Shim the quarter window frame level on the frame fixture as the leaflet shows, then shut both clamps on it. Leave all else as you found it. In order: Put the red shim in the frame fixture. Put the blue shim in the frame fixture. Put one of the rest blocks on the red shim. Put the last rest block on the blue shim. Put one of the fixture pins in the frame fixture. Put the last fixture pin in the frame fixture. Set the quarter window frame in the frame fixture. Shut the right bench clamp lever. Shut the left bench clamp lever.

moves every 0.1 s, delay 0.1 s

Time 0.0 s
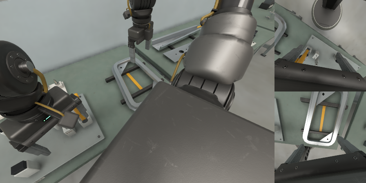C552 R505579369500600500556500583110e564490359 L454579280500600500444500417110e407498242 E444552

hold
E508500
E529499
E559498
E593498
E623497
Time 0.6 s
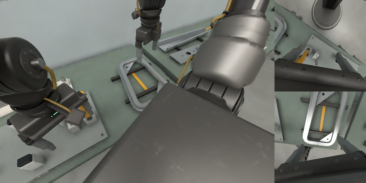C551 R517579368500600500563500578110e575490352 L459579284500600500437500422110e408498250 E450552

E644496
E656496
E659496
E650496
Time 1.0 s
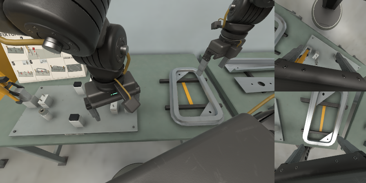C551 R586579340500600500594500533110e627490296 L492579299500600500406500467110e431499297 E481551

E632497
E603497
E569498
hold
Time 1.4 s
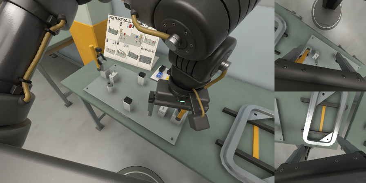C550 R631580276500600500597500475110e641490217 L530580294500600500403500525110e478499325 E515550

hold
hold
hold
hold
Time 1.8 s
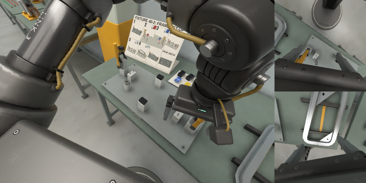C549 R635580259500600500593500463110e637490199 L537580290500600500407500537110e490499328 E522550

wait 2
R500498500 L500498500
R500493500e500493500 L500493500e500493500
R500486500e500486500 L500486500e500486500
R499479500e500480500 L499479500e500480500
R499474500e498477499 L499475500e499476499
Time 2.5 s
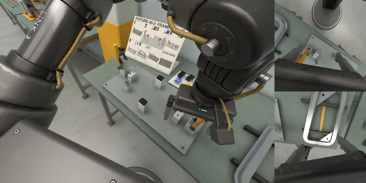C549 R635579259500600500593500463110e637490199 L537579290500600500407500537110e490499327 E522550

R499474500e498476499 L500474500e499476499
R500476500e499477500 L500476500e500477500
R500477500e500477500 L500477500e500477500
R500478500e500478500 L500478500e500477500
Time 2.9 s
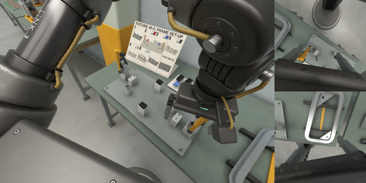C549 R635578259500600500593500463110e637489199 L537578290500600500407500537110e489498327 E522550

R500478500e500478500 L500478500e500477500
R500478499e500478500 L499479500e500479500
R500479500e500478500 L499479500e500479501
R500478500e500478500 L500478500e500478500
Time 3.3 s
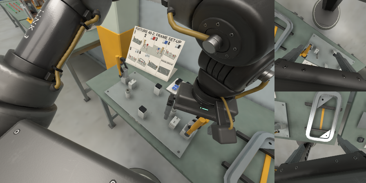C549 R635578259500600500593500463110e636488199 L537578290500600500407500537110e489497327 E522550

R499479500e500479500 L500478500e500479500
R499479500e500479500 L500479500e500479500
R500479500e500479500 L500479500e500479500
R500481500e502480501 L499481500e501480501
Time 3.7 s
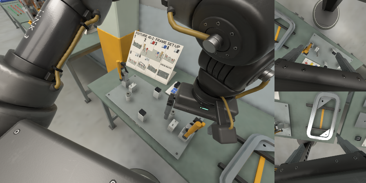C549 R635578259500600500593500463110e636489199 L537578290500600500407500537110e489498327 E522550

R500486500e503483502 L500486500e502484502
R499494500e503491501 L500494500
hold
hold
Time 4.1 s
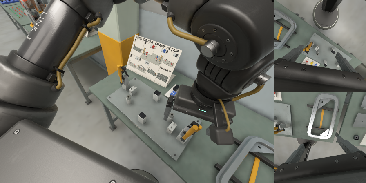C549 R635580259500600500593500463110e637490199 L538580290500600500407500537110e490499328 E522550

hold
hold
hold
R500499500 B500500498
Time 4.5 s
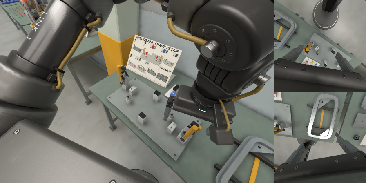C549 R635580259500600500593500463110e637490199 L537580290500600500407500537110e490499328 E522550

B502500489
B505500476
R501500499 B508500462
B510500450
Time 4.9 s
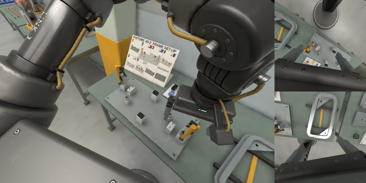C549 R635580259500600500593500463110e638490198 L538580290500600500407500537110e492499328 E522550

L502500499 B512499440
R501500498 B514499431
B516499424
B516499422
